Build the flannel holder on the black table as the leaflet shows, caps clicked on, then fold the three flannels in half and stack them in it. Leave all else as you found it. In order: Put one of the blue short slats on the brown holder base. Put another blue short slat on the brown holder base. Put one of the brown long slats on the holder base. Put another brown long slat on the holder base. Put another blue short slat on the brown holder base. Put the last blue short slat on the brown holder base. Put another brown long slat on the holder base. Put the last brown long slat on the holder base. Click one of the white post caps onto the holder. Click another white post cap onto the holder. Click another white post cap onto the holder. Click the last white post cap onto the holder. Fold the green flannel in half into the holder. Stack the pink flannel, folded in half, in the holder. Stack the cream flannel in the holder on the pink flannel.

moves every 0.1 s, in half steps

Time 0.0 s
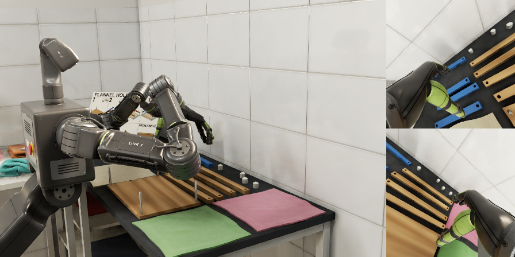C512 R498585601500600500587500549096t515488623i521606624m504606625r487607622l472604602e493577525 L475600679500600500413500452096t515512623i521394624m504394625r487393622l472396602e407591713

R497498501 L497498501
hold
Li501500500r500511501l500502501
Li502500500m501500500r500542494l502524507
Li502500500m502500500r502563467l506554496
Lr503551448l507561468
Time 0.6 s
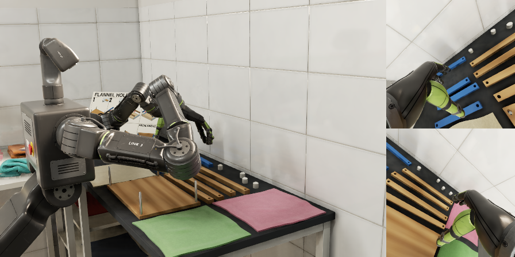C512 R498585601500600500587500549096t515488623i521606624m504606625r487607622l472604602e493577525 L475600679500600500413500451096t515512623i523395624m505394625r488438613l474423609e407591713

Lr502523457l505538455
Ll501511465
Ll500500486
Lt500499500i501501500m500501500r500499495l500499494
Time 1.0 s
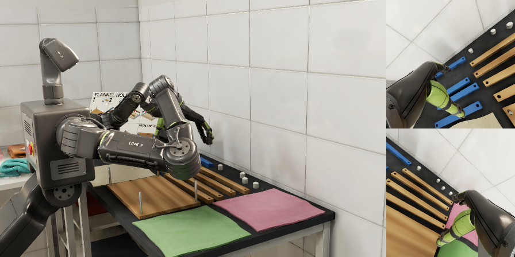C512 R498585601500600500587500549096t515488623i521606624m504606625r487607622l472604602e493577525 L475600679500600500413500451096t515512623i523394624m506394625r490461570l478462563e407591713

L514506515500502500500t500488501i500515501m500512500e492488509
L540518538500504500500i500515501e486482515
L555526556500506500500t500486501i500513500m500512500e487492511
L561528562498506499500t500488500i500511500m500512500e493502503
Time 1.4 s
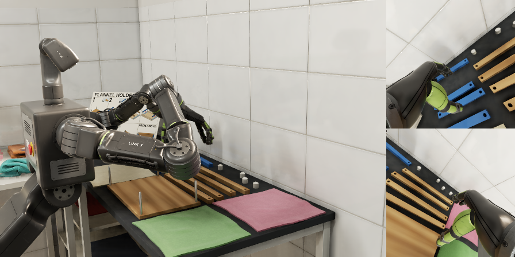C512 R498585601500600500587500549096t515488623i521606624m504606625r487607622l472604602e493577526 L482604686499600500411499454077t515500624i523410625m506406625r490460566l478461560e405589715

L562528560499506497500t500487500i500512500m500512500
L560528559501506498500t500488500i500512500m500512500
L559528557501506498500t500489500i500505500m500511500e515512486
L559526557501506498500t500497500i500504500m500505500
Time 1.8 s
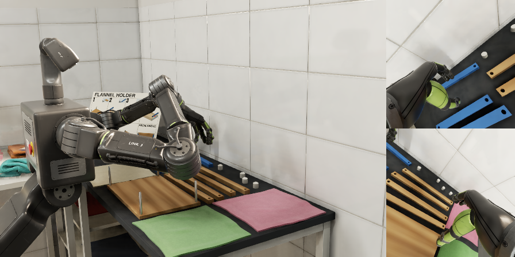C512 R498585601500600500587500549096t515488623i521606624m504606625r487607622l472604602e493577525 L496610699499600500409499458048t515485624i523423625m506421625r490460566l478461560e407590714

L543520540t500498500m500505500
L519508519t500501500i500501500m500501500
Lt500492499i500504499m500504499r500500499l501500498
Lt500499500i500501500m500501500r501500500l501500500
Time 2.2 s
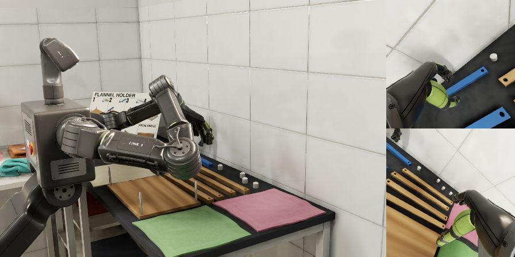C512 R498585601500600500587500549096t515488623i521606624m504606625r487607622l472604602e493577525 L501613704499600500409499459042t515482624i523425625m506425625r490460566l478461560e409590712

Lt500493499i500504500m500504499r500500499l500500499
Lt500501500i500499500m500499500r500500501l500500501
Li500499500
L497496501
hold
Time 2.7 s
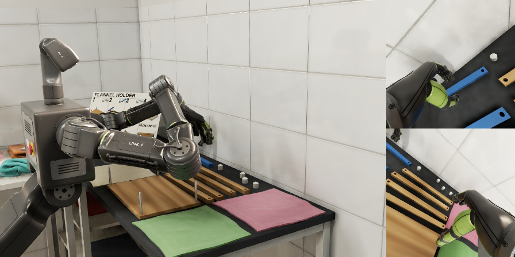C512 R498585601500600500587500549096t515488623i521606624m504606625r487607622l472604602e493577525 L501613705499600500409500459039t515480624i523426625m506426625r490460567l479461560e409590712

hold
Lr500500499
hold
L500502500
L510516506
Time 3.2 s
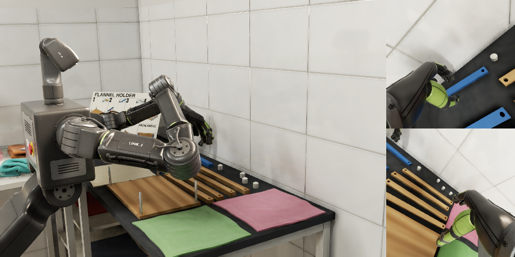C512 R498585601500600500587500549096t515488623i521606624m504606625r487607622l472604602e493577525 L502614705500600500409500459039t515480624i523426625m506426625r490460566l479461560e409590712

L521532512
L524538514
L523540512
L512538507
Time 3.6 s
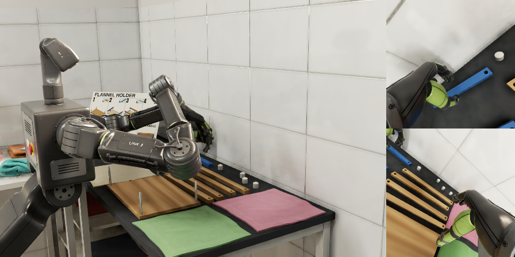C512 R498585601500600500587500549096t515488623i521606624m504606625r487607622l472604602e493577525 L507622708499600500409499459039t515480624i523426625m506426625r490460566l479461560e411593709

L502536501
L498536499
L497534501
L497518501
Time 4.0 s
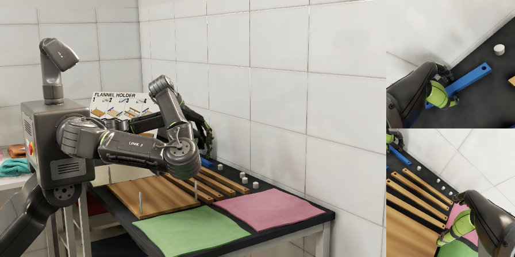C512 R498585601500600500587500549096t515488623i521606624m504606625r487607622l472604602e493577525 L507630708499600500409499459039t515480624i523426625m506426625r490460566l479461560e410596708

L497504501
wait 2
Lt500496500i500504500m500504500
hold
Lt500496500i500504500m500504500
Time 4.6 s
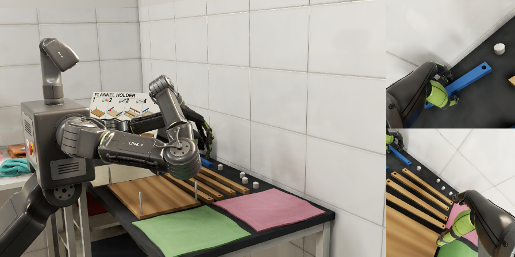C512 R498585601500600500587500549096t515488623i521606624m504606625r487607622l472604602e493577525 L507630708500600500409500459034t515477624i523429625m506428625r490460566l479461560e410597708

Lt500497500i500504500m501504500
Lt500497500i500504500m501504500
Lt500497500i500505500m500504500
Lt500497500i500505500m500504500
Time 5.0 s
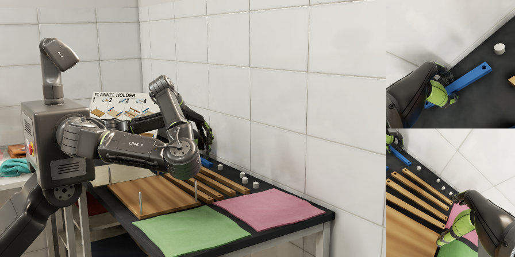C512 R498585601500600500587500549096t515488623i521606624m504606625r487607622l472604602e493577525 L507630708500600500409500459026t515474624i523433625m507433625r490460566l479461560e410597708

Lt500497500i500505500m500504500
Lt500497500i500505500m500504500
Lt500502500i500505500m500504500
Lt499500500i500501500m499500500
